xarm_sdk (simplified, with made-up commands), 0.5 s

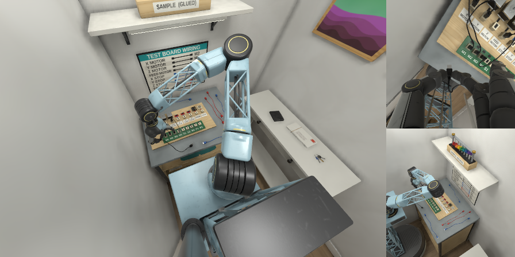R 441 230 183, 4 -1 -100, 56 -83 3, 9, tips 0 -20 175, 30 101 174, 0 12 177, -30 95 176. Base. Camera 5 179 899, 50 -20 -84, -37 -93 0
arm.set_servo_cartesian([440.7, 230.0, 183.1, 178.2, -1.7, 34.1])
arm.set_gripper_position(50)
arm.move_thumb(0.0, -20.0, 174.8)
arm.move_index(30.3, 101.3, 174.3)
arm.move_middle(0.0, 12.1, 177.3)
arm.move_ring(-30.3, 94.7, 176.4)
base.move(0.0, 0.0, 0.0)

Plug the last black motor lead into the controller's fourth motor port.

arm.set_servo_cartesian([455.6, 231.6, 174.7, 177.7, 1.4, 13.7])
arm.set_gripper_position(0)
arm.move_thumb(0.0, -5.5, 168.9)
arm.move_index(30.3, 107.4, 170.7)
arm.move_middle(0.0, -10.3, 166.4)
arm.move_ring(-30.3, 94.5, 176.1)
base.move(0.1, 0.0, 0.0)
